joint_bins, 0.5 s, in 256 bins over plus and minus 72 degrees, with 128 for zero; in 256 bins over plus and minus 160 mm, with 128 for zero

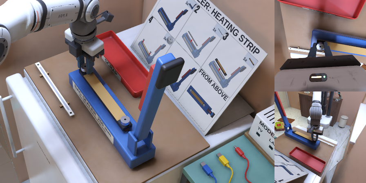R joints -19 32 87 0 61 -168, 615 193 101, 0 0 -100, 13 -99 0, 25. Torso joints 430. Base. Camera 73 -575 1077, 46 46 -76, 75 -66 6

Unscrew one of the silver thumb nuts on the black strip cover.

128 128 128 128 128 128 92 128 128 128 128
